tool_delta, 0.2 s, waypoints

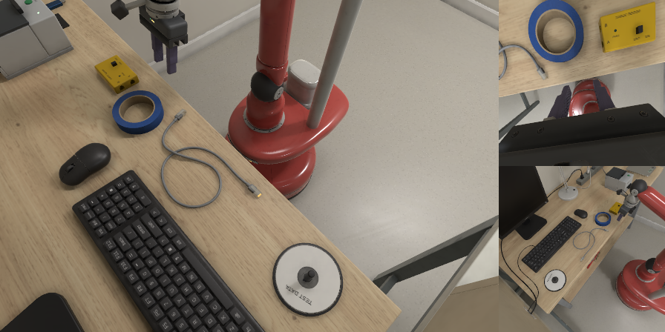R -186 520 570, -15 98 -13, -67 0 74, 42. Camera 1455, 2 87 49, 100 -2 0

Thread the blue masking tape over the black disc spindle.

R533506508500515500500
